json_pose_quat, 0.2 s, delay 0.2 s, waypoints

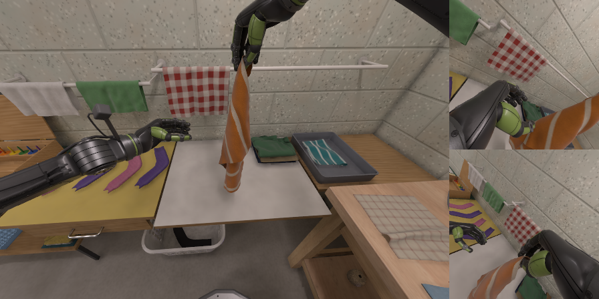R 501 -38 518, 10 17 -98, 85 49 17, 0, tips 14 45 121, 22 56 125, 4 55 124, -12 52 122, -27 54 109. L 495 118 344, 23 -95 -22, -97 -23 0, 44, tips 15 -17 125, 21 -76 125, 4 -76 125, -13 -77 122, -27 -79 110. Base. Head 0 40. Camera 108 1 598, 76 0 -64, 0 -100 0
{"right": {"position": [0.501, -0.038, 0.518], "rotation": [0.003, 0.496, 0.863, 0.099], "gripper": 0.000, "thumb": [0.014, 0.045, 0.121], "index": [0.022, 0.056, 0.125], "middle": [0.004, 0.055, 0.124], "ring": [-0.012, 0.052, 0.122], "little": [-0.027, 0.054, 0.109]}, "left": {"position": [0.495, 0.118, 0.344], "rotation": [0.384, 0.614, -0.485, 0.490], "gripper": 0.044, "thumb": [0.015, -0.017, 0.125], "index": [0.021, -0.076, 0.125], "middle": [0.004, -0.076, 0.125], "ring": [-0.013, -0.077, 0.122], "little": [-0.027, -0.079, 0.110]}, "base": [0.000, 0.000, 0.000], "head": [0.002, 0.699]}

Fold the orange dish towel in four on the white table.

{"right": {"position": [0.491, -0.035, 0.518], "rotation": [0.000, 0.374, 0.921, 0.104], "thumb": [0.017, 0.055, 0.117], "index": [0.021, 0.047, 0.122], "middle": [0.004, 0.054, 0.123], "ring": [-0.012, 0.053, 0.122], "little": [-0.028, 0.055, 0.109]}, "left": {"position": [0.496, 0.124, 0.343], "rotation": [0.405, 0.594, -0.509, 0.474], "ring": [-0.013, -0.077, 0.121]}, "base": [0.000, -0.001, 0.001]}
